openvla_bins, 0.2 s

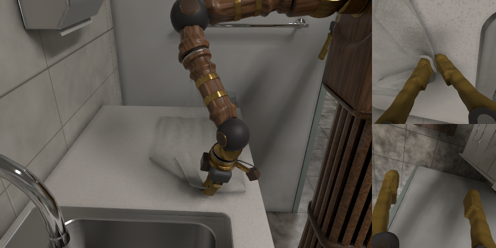R 559 -250 1051, 1 88 47, -100 -2 6, 100. L 63 169 760, -19 70 69, -6 70 -72, 7. Camera 538, -1 -88 -47

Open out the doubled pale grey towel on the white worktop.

128 128 128 128 128 128 255 128 129 122 128 128 128 61
